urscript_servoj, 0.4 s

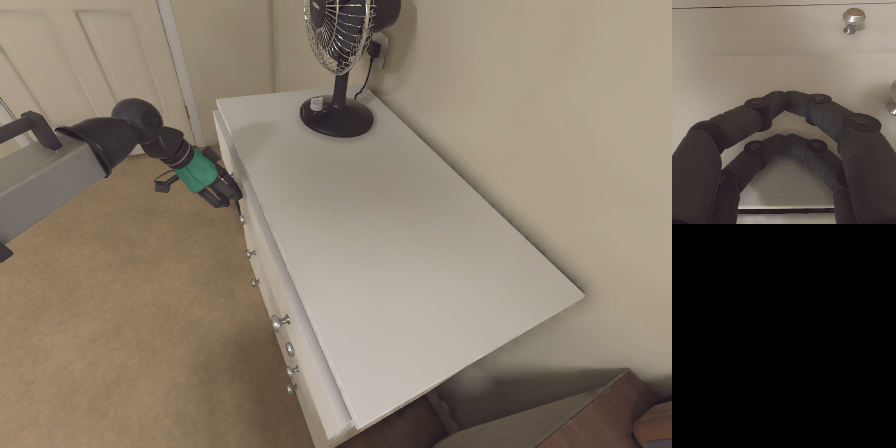R joints 47 130 130 -21 -69 -43, 555 -662 84, 0 -50 -87, 100 0 0, 0, tips 19 -3 146, 18 6 147, -18 5 145, -18 -4 145. Torso joints 658. Camera 13 -608 602, 55 -37 -75, -43 -89 12
servoj([0.8183, 0.130, 0.130, -0.3747, -1.2019, -0.7507])
rq_move(255)
set_thumb([0.019, -0.003, 0.146])
set_index([0.018, 0.006, 0.147])
set_middle([-0.018, 0.005, 0.145])
set_ring([-0.018, -0.004, 0.145])
set_torso([0.658])

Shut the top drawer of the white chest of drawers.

servoj([0.8222, 0.132, 0.132, -0.3753, -1.1978, -0.7550])
set_thumb([0.019, 0.023, 0.129])
set_index([0.018, -0.033, 0.118])
set_middle([-0.018, -0.029, 0.121])
set_ring([-0.018, 0.031, 0.120])
